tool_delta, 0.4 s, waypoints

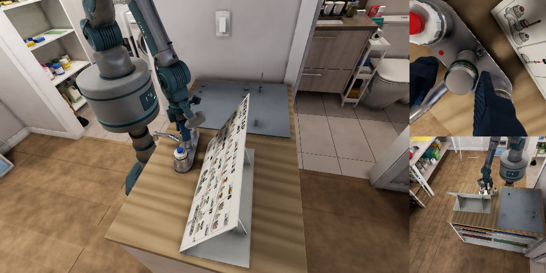R -112 517 529, 0 100 0, 43 0 -90, 47. Base. Camera 615, -6 70 71, 100 8 0

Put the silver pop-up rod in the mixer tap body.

R501499475500500500500 B500500500
